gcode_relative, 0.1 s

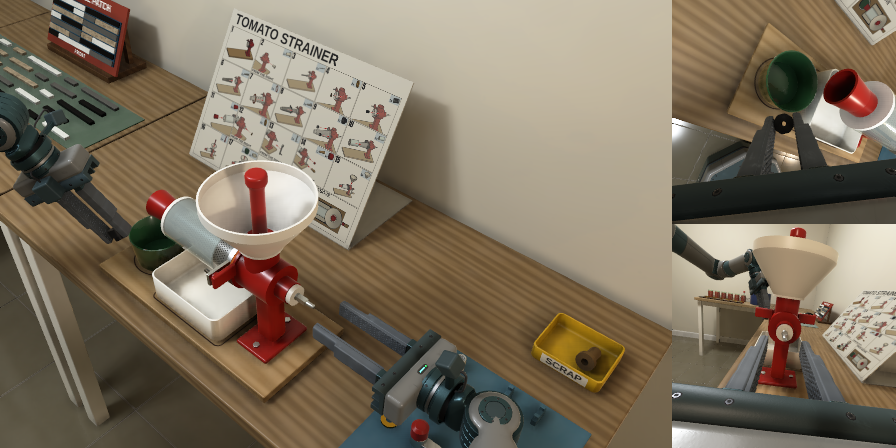R 586 -99 156, 0 100 0, 100 0 0, 46. L 516 342 118, 35 -35 -87, 51 -71 49, 27. Base. Camera 93 -508 888, 58 49 -65, 65 -76 2

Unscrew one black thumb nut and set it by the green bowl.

T2 G91 G1 X2.7 Y22.2 Z-14.0 A7.1 B0.7 C0.6 S0.5
